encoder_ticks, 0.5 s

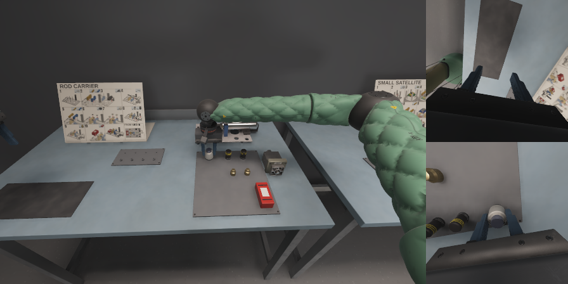R joints 90 28 -98 106 -92 82 -104, 711 20 38, 0 0 -100, -5 100 0, 37. L joints 77 96 -65 117 97 -99 -65, 527 638 215, 0 0 -100, 100 6 0, 62. Torso joints 625. Base. Head 0 38. Camera 147 5 540, 79 0 -62, 0 -100 0
3077,2363,936,3254,1000,2987,863,37,2920,3144,1311,3384,3149,916,1312,62,625,0,0,2048,2046,2477

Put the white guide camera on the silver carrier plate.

3113,2384,959,3237,1042,3017,821,27,2920,3144,1311,3384,3149,916,1312,62,625,0,0,2048,2046,2477
